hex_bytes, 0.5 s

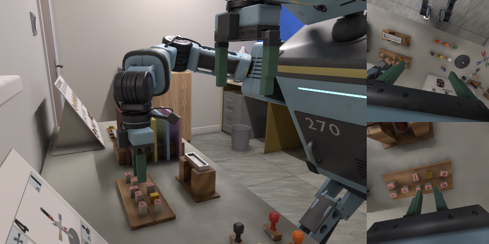R -106 278 557, 0 100 0, 41 0 -91, 28. L 103 52 456, 0 100 0, 46 0 -89, 110. Base. Camera 365, 0 26 97, 100 1 0

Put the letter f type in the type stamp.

7D481F9377FB7FC7F2BEA800800800800800800000800800800
